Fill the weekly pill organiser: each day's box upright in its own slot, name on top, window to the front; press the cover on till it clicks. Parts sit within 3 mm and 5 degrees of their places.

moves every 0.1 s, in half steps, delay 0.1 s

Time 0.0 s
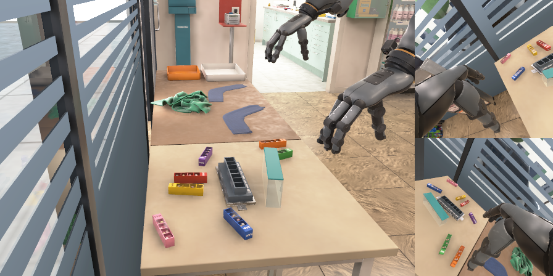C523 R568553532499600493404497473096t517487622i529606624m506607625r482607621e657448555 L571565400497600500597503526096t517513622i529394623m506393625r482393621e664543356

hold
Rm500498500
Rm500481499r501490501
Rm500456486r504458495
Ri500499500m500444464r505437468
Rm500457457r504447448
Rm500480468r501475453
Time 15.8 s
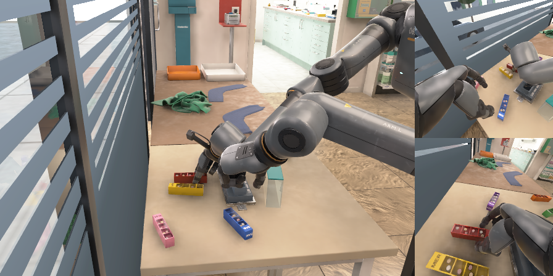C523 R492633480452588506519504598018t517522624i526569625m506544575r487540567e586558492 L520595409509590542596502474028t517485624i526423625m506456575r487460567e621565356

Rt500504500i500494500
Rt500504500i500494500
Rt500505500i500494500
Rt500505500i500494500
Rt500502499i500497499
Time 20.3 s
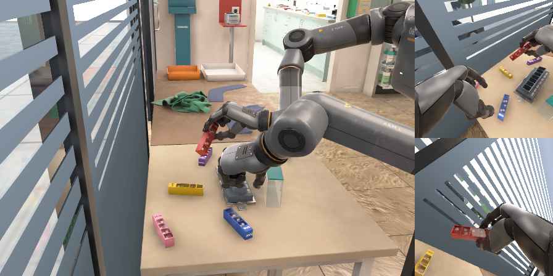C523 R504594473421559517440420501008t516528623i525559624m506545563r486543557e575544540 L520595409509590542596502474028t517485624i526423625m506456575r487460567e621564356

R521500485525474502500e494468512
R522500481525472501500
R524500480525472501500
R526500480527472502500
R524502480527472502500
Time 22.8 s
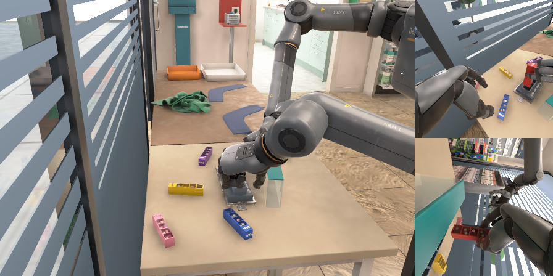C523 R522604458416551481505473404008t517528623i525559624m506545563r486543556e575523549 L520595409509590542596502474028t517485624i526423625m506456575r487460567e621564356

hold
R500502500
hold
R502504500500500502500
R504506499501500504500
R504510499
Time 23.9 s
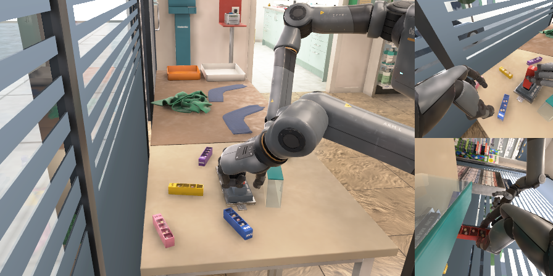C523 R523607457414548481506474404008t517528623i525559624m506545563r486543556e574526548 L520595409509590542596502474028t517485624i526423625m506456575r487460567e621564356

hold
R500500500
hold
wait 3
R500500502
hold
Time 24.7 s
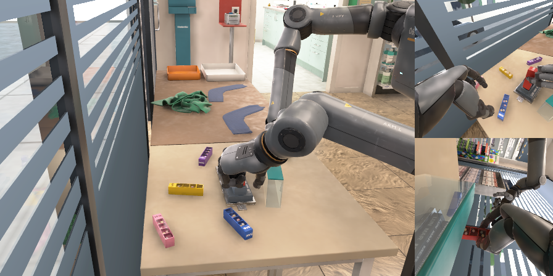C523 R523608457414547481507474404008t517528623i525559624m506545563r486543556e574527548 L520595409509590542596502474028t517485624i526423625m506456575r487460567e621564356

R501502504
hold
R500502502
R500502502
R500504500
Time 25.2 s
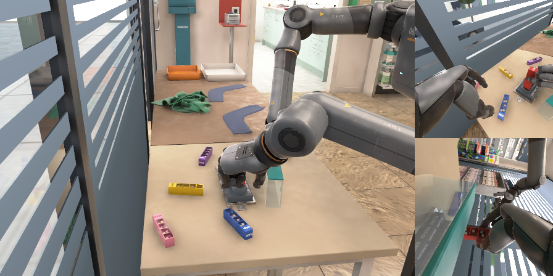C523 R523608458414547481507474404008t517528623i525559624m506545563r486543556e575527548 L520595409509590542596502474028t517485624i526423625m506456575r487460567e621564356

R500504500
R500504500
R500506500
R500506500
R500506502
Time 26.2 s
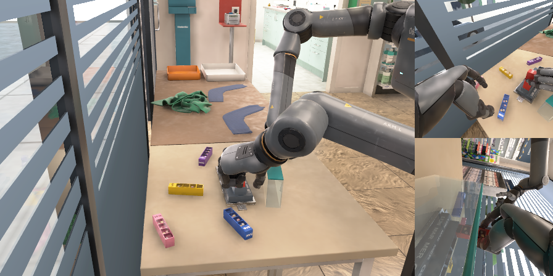C523 R523612458414547481507474404008t517528623i525560624m506545563r486543556e574530547 L520595409509590542596502474028t517485624i526423625m506456575r487460567e621564356

R500510500
R500510500
R500510500
R502508500
R502506502e496498493
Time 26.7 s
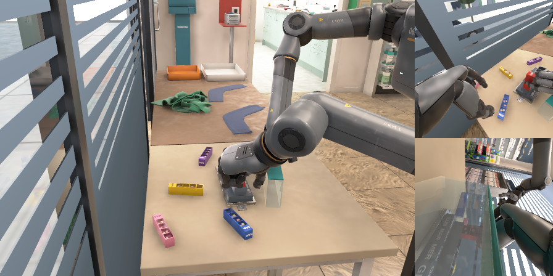C523 R523614458414547481507474404008t517528623i525560624m506545563r486543556e574532547 L520595409509590542596502474028t517485624i526423625m506456575r487460567e621564356

hold
hold
R500500500502500500500
hold
Rt503515496i499487496
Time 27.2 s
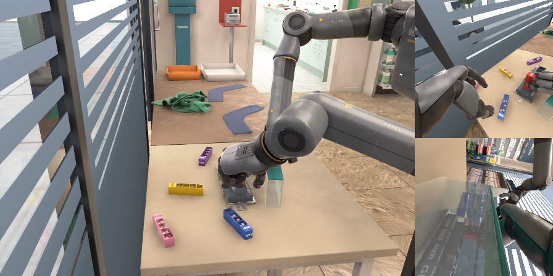C523 R523615458414547482506474404008t517528623i525560625m506545563r486543556e574532546 L520594409509590542596502474028t517485624i526423625m506456575r487460567e621565356

Rt501507498i499494498
Rt500499500i500500499
Ri500501500
Rt500498500i500501500
Rt500498500i500502500
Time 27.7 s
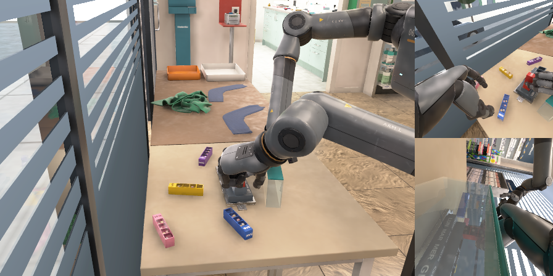C523 R523615458414547482506474404010t517526623i525562625m506545563r486543556e574531546 L520595409509590542596502474028t517485624i526423625m506456575r487460567e621565356

Rt500496500i500503500
Rt500491500i501511500m500499505r500498504
Rt500494500m500500506r500498506
Rm500501507r500498508
Rm500500506
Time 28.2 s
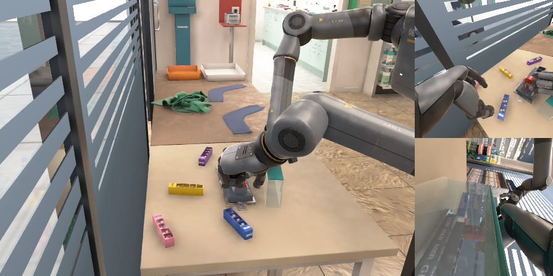C523 R523615458414547482506475404023t517519623i526572625m506544568r487541561e574531546 L520595409509590542596502474028t517485624i526423625m506456575r487460567e621565356

Ri500501500m500500505r500500504
Rm500499504
hold
Rr500500501
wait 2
R502492500 L500498502
R502482500 L499496506
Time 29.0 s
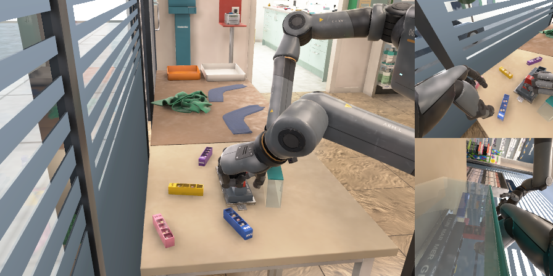C523 R523615458414547482506475404023t517518623i526573625m506544575r487540567e574531546 L520595409509590542596502474028t517485624i526423625m506456575r487460567e621565356

R502468502 L497494513502496498500
R504454501 L493492522502494498500
R507438503e507456521 L491494531502494498500
R508426508498500498500 L489494540502494498500
R507434529495504487500 L486494546502494498500
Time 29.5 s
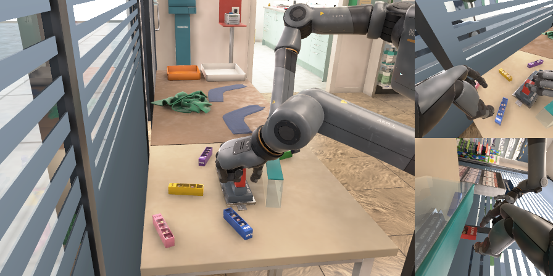C523 R524605458414547482507475404023t517518623i526573625m506544575r487540567e575525549 L519593413509590543597501477028t517485624i526423625m506456575r487460567e619565357

R503450549492508475500e532446552 L484496555
R495462559489512470500 L480496566500496498500
R491474561489512470500t500497500i500503500 L480498572500494498500
R490478564489510470500e543470552 L479498577502494498500
R494482563489510468500 L479500579502494498500
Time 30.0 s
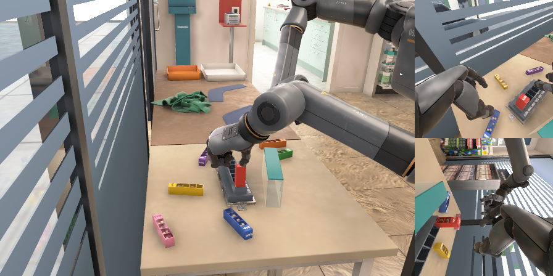C523 R525593471424563484493467406024t517518623i526574625m506544575r487540567e584512563 L514592429510589544598499481028t517485624i526423625m506456575r487460567e610567365

R491484561489512468500t500499500 L479504581502492500500
R491488559489512468500 L481508580502492500500
R490488562489510468500 L483508580502494498500
R489490558489510468500 L484510575502494498500
R489494550492508473500 L488510562502494500500
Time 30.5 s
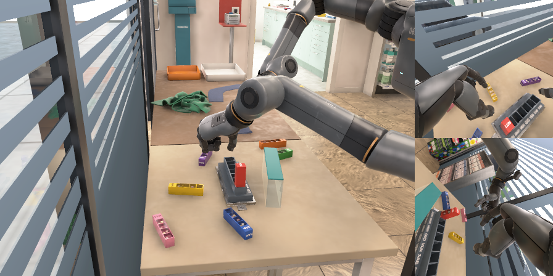C523 R524589489447583482471463412028t517516623i526576625m506544575r487540567e599512579 L508594453509588546599496488028t517485624i526423625m506456575r487460567e598569381

R489498541494508481500 L491508549500496500500
R490498537494508483500 L491508543500496500500
R490494537494506483500e532552522 L488508546502496500500
R491496549491508477500 L485514559502496498500
R487498560489510472500 L482518572502494498500
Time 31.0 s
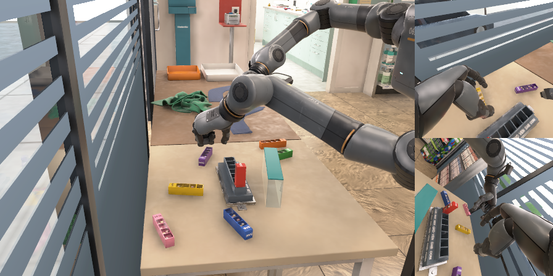C523 R522589499461590481459464416028t517516623i526576625m506544575r487540567e607524586 L505596466508588547600495491028t517485624i526423625m506456575r487460567e594570389

R487500567489510468500 L483522578
R487504567489510468500 L485526577500496500500
R486508563489512470500 L484530575502494500500
R486514563489512470500 L486532573e483486559
R483516568489512468500 L493540567500496500500e483478549
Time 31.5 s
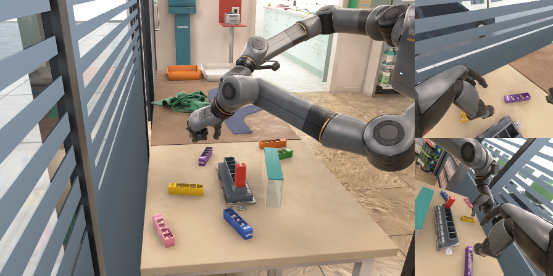C523 R520589516486595474442471424028t517516623i526576625m506544575r487540567e612528588 L500602486508587549600493496028t517485624i526423625m506456575r487460567e589569406

R483518568490510467500 L495544559
R485520569490510467500 L495546548500498500500
R487522571489512470500 L497544540502498500500
R488526573489512470500 L499538531
R487528569491510469500 L500532527
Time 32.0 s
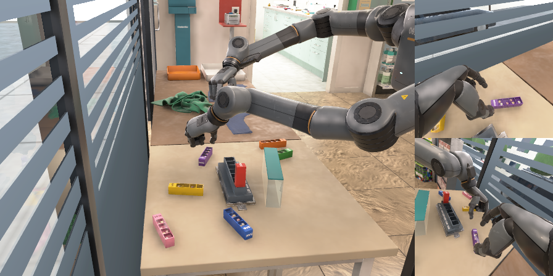C523 R517594534512592464427483434028t517516623i526576625m506544575r487540567e609531587 L498614501508587549600492497028t517485624i526423625m506456575r487460567e586566420

R486524556492508473500 L501526520
R489522543496506481500 L501520514
R494514528497504488500 L500512510500498500500
R498506517498504492500 L501506506
R500502508
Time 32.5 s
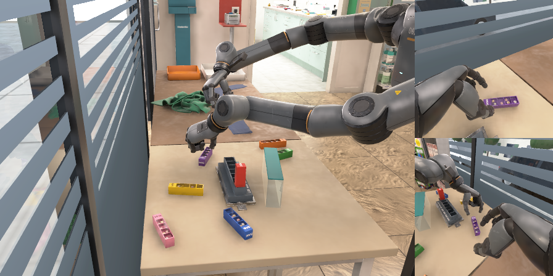C523 R515600548529585456420496440028t517516623i526576625m506544575r487540567e602537581 L498620507508587550600492498028t517485624i526423625m506456575r487460567e587565428

hold
hold
hold
L500502500
L498508500
L498510500
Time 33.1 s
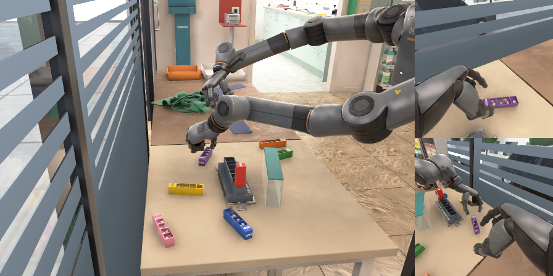C523 R515600548529585456420496440028t517516623i526576625m506544575r487540567e601537581 L498621507507587549600492499028t517485624i526423625m506456575r487460567e587565428

L498510498
L500510500
L500510500e496496501
L500512498
L498512498
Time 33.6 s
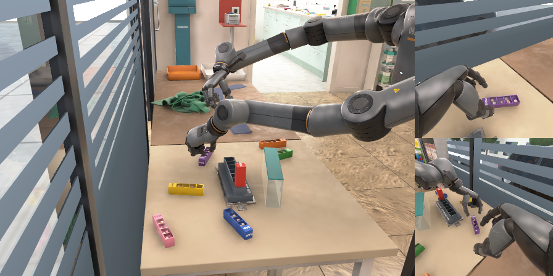C523 R515600548529585456420496440028t517516623i526576625m506544575r487540567e601537581 L498624507507587549600493499028t517485624i526423625m506456575r487460567e587564430

L500512502
L500510500e497496503
L500510498
L500510498
L502512500
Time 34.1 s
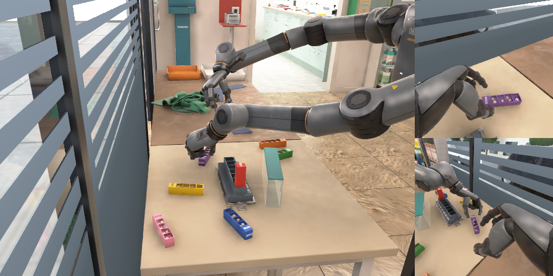C523 R515600548529585456420496440028t517516623i526576625m506544575r487540567e601537581 L497627507507587549600492499028t517485624i526423625m506456575r487460567e587563431

L502512500
L500510500e497494505
L500510500
L500510498
L500512500
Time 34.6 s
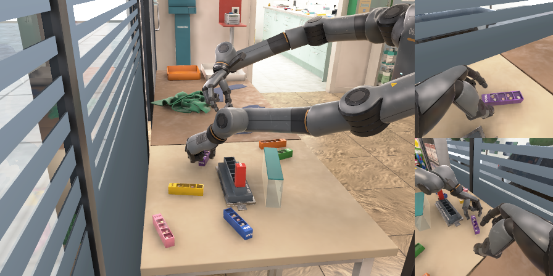C523 R515600548529585456420496440028t517516623i526576625m506544575r487540567e601537581 L497630507507587549600492499028t517485624i526423625m506456575r487460567e587563432

L500510502e499492513
L500510500
L500510498
L500512500e501492514
hold
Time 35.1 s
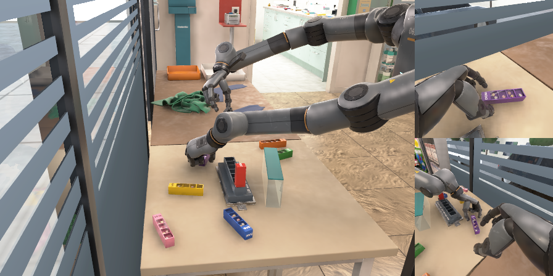C523 R515600548529585456420496440028t517516623i526576625m506544575r487540567e601537581 L498633507507587550600492499028t517485624i526423625m506456575r487460567e588561436

L498502498
hold
hold
Lt500498500i500502500
Lt500495500i500505500
hold
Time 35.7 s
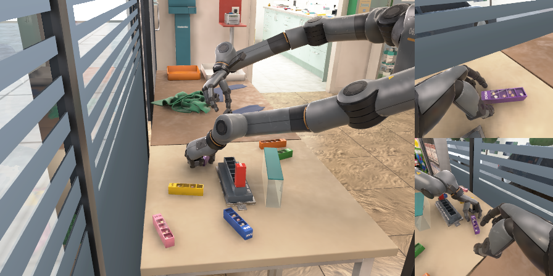C523 R515600548529585456420496440028t517516623i526576625m506544575r487540567e601537581 L497634507507587549600492498027t517484624i526424625m506456575r487460567e588560437

Lt500496500i500505500
Lt500496500i500505500
Lt500496500i500505500
Lt500496500i500505500
Lt500496500i500505500
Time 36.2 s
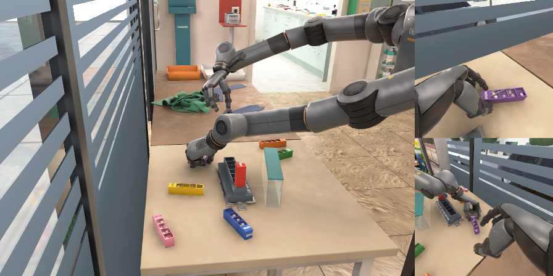C523 R515600548529585456420496440028t517516623i526576625m506544575r487540567e601537581 L497634507507587549600492499017t517478624i525431625m506456575r487460567e588560437

Lt500496500i500505500
Lt500495500i500505500
Lt500495500i500505500
Lt499500500i500503500
Lt500495498i499505498m500500499r500500499
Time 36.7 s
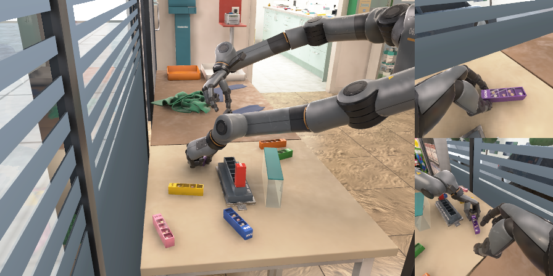C523 R515600548529585456420496440028t517516623i526576625m506544575r487540567e601537581 L497634507507587549600492499009t517473624i525438625m506456575r487460567e588560437

Lt501489497i499511496m500500497r500500497
Lt502483495i499514494
Lt502485496m500500497r500500497
Lt503485496i499514495m500500497r500500497
Lm500500497r500500497
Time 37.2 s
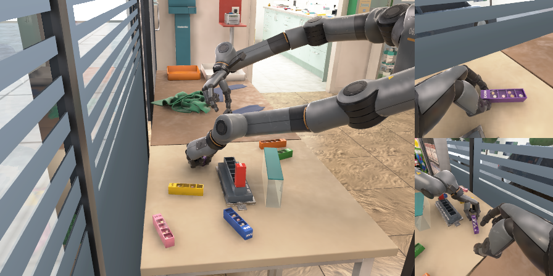C523 R515600548529585456420496440028t517516623i526576625m506544575r487540567e601537581 L497634507507587549600492499007t515471623i525440624m506456572r487460564e588560437

Lt504485496m500500497r500500497
L500498500m500500497r500500497
L500492500
L500482500m500500497r500499498
L502464500e479494452
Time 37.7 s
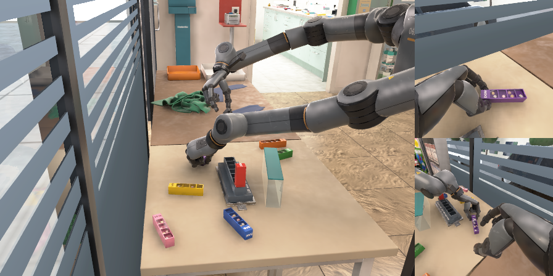C523 R515600548529585456420496440028t517516623i526576625m506544575r487540567e601537581 L497633507507587549600492499007t516471623i525439624m506456568r487460559e587560436

L502448500m500500497r500499498
L503432497
L504418499498502502500
L511418493490508510500m500499499r500498499
L518428490484514520500
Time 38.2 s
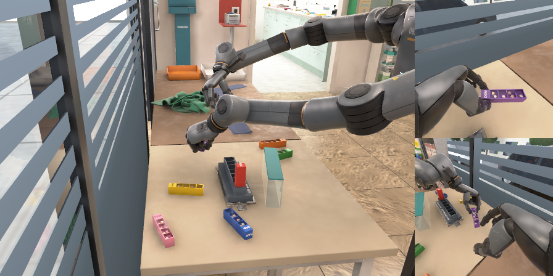C523 R515600548529585456420496440028t517516623i526576625m506544575r487540567e601537581 L498618507506587549600494498007t516471623i525439625m506456564r487459557e582558423

L522442487481516525500
L522454487479518525500
L522466489479518525500
L522472489479518525500
L522476489479518525500
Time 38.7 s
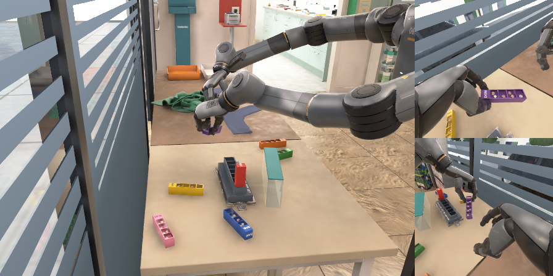C523 R515600548529585456420496440028t517516623i526576625m506544575r487540567e601537581 L502604503492594532598514484007t516471623i525439624m506455563r486457556e580555410

L520478487478518528500
L520482487478518528500
L520484489479518525500
L521486491479518525500
L523490491479518525500
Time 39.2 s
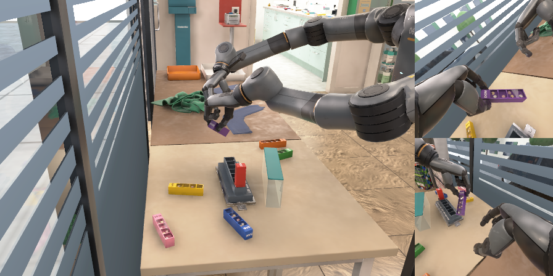C523 R515600548529585456420496440028t517516623i526576625m506544575r487540567e601537581 L507598498470594514586533461007t516471623i525439624m506455563r486457556e580552401

L523494491479518525500e497488480
L521496491479518525500t505485496i499515495
L519496496479518525500
L519496496480516527500
L522496497480516527500
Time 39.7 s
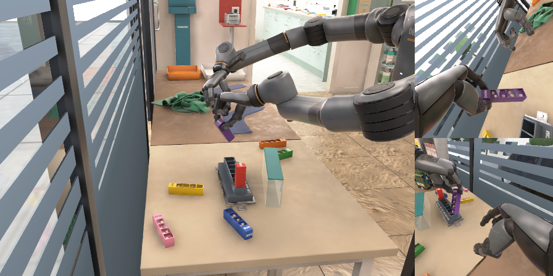C523 R515600548529585456420496440028t517516623i526576625m506544575r487540567e601537581 L511596496451587503570542442008t517472623i525440625m506455563r486457556e580551397

L523498495477518526500
L523500495477518526500
L519500496480518527500e500488490
L518500496480518527500
L518500496479518525500
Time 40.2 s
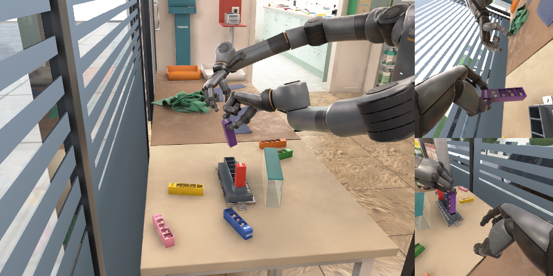C523 R515600548529585456420496440028t517516623i526576625m506544575r487540567e601537581 L516595494430571497548543423008t517472623i525440625m506455563r486457556e580549394

L516502496479516525500
L512504497479516525500
L508516498483514522500
L503532497488512517500
L500532498492506510500e499508506
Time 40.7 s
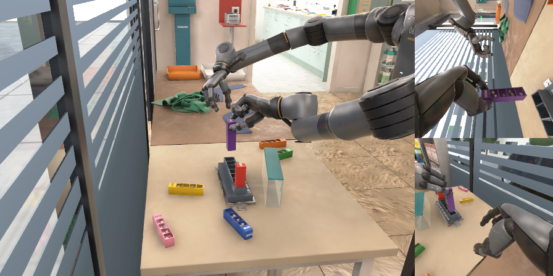C523 R515600548529585456420496440028t517516623i526576625m506544575r487540567e601537581 L519595493415552497525536410008t517472623i525440625m506455563r486457556e580548392

L500524500
L500512502498502500500
hold
hold
hold
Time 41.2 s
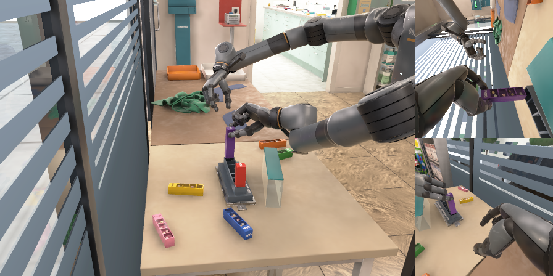C523 R515600548529585456420496440028t517516623i526576625m506544575r487540567e601537581 L519600493412548498521533408008t517472623i525440625m506455563r486457556e580550393

hold
L502500500
hold
L502502502498502500500
L500502502496504499500
L500500500496506499500
L500500500496504499500
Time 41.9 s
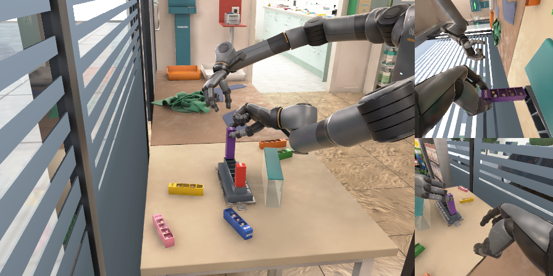C523 R515600548529585456420496440028t517516623i526576625m506544575r487540567e601537581 L519601493413549498519531407008t517472623i525440625m506455563r486457556e580549393

L500502500496504499500
L502502500496504499500
L500500500498502498500t502485496i499515494
L500500500
hold
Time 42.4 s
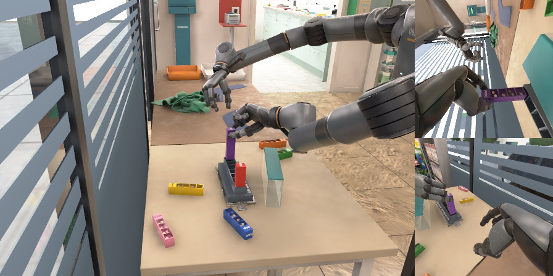C523 R515600548529585456420496440028t517516623i526576625m506544575r487540567e601537581 L519601494413549500516528405008t517472623i525440625m506455563r486457556e580548393

hold
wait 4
L500502502
hold
L500502500
L500502500
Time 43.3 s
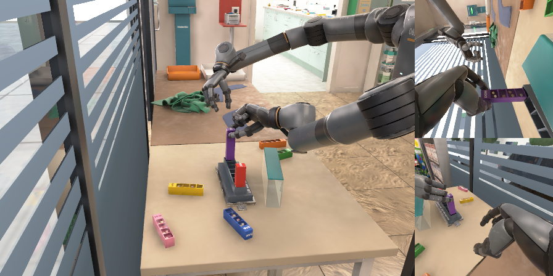C523 R515600548529585456420496440028t517516623i526576625m506544575r487540567e601537581 L519601494413549500516528405007t516472623i525440625m506455563r486457556e580548393

L502504500
L502506500
L500506500
L500504500
L500506500
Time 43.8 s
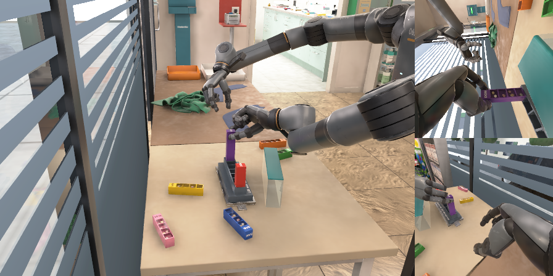C523 R515600548529585456420496440028t517516623i526576625m506544575r487540567e601537581 L519603494413550499517528405007t516472623i525440625m506455563r486457556e580549393

L500508500
L500510500
L500510500
L500510500
L502510498
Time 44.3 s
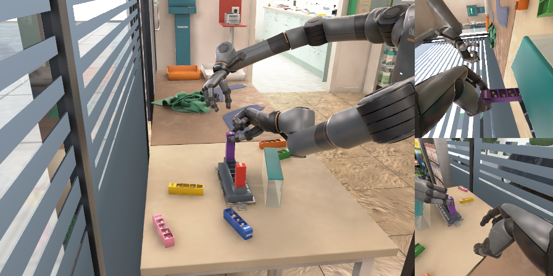C523 R515600548529585456420496440028t517516623i526576625m506544575r487540567e601537581 L519605494413549500516528405008t516472623i525440625m506455563r486457556e581550394

L502512498
L500512500
L500510500
L500508500
L502506500
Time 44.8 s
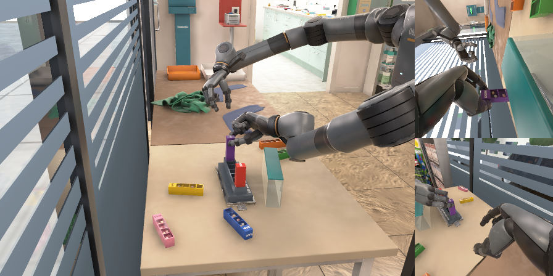C523 R515600548529585456420496440028t517516623i526576625m506544575r487540567e601537581 L519608494413549499517528405008t517472623i525440625m506455563r486457556e581552394

L502504500
Le497494503
hold
hold
hold
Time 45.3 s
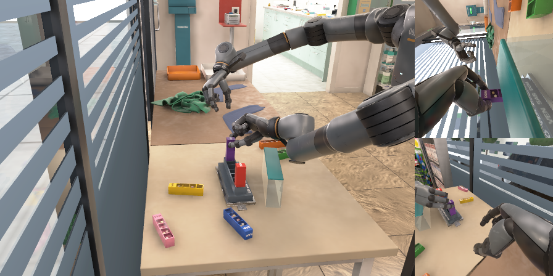C523 R515600548529585456420496440028t517516623i526576625m506544575r487540567e601537581 L519609494413549500516528405008t517472623i525440625m506455563r486457556e581552395

hold
L500498500
hold
L500498500
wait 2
Lt504487497i499513495
Lt501494499i499505498
Lt500501500i500499500
Li500499500
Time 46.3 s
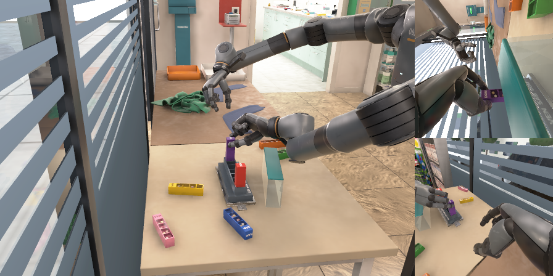C523 R515600548529585456420496440028t517516623i526576625m506544575r487540567e601537581 L519609494413549500516528405009t517472624i525439625m506455563r486457556e581552395

Lt500502500i500499500
Lt500502500i500498500
Lt500504500i500495500m500500501
Lt500508500i501490500m500501505r500501505
Lt501506500m500502507
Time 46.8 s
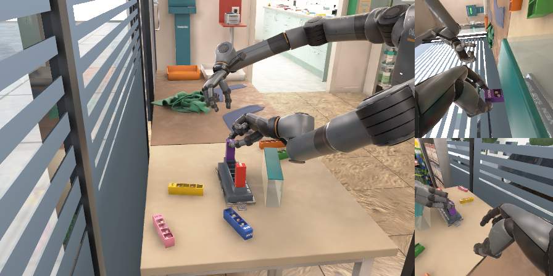C523 R515600548529585456420496440028t517516623i526576625m506544575r487540567e601537581 L519609494413549499516528405013t516475624i525436625m506455564r486457556e581552395

Lt500503500m500501508r500501505
Lm500500506r500501505
Lm500499504r500501505
Lr500501504
hold
